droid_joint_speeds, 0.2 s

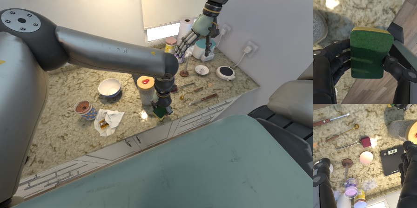R joints -28 133 28 101 -70 44 51, 493 -367 319, -5 18 -98, 19 97 16, 126, tips 0 -75 145, 23 74 147, 0 74 147, -23 74 147. L joints 105 -17 -110 93 -65 13 -139, 374 -162 107, 1 0 -100, -93 -36 0, 48, tips 0 36 145, 23 -29 147, 0 -30 147, -23 -30 147. Torso joints 845. Camera 117 -29 646, 47 -19 -86, -37 -93 0

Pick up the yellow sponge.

[-0.09, -0.36, 0.02, -0.06, 0.08, 0.13, 0.36, 0.00, 0.000, 0.000, 0.000, 0.000, 0.000, 0.000, 0.000, 0.000, 0.000, 0.000, 0.000, 0.000, 0.25, 0.16, 0.26, 0.12, -0.19, 0.25, 0.14, 0.74, 0.000, 0.000, 0.000, 0.000, 0.000, 0.000, 0.000, 0.000, 0.000, 0.000, 0.000, 0.000, 0.000]
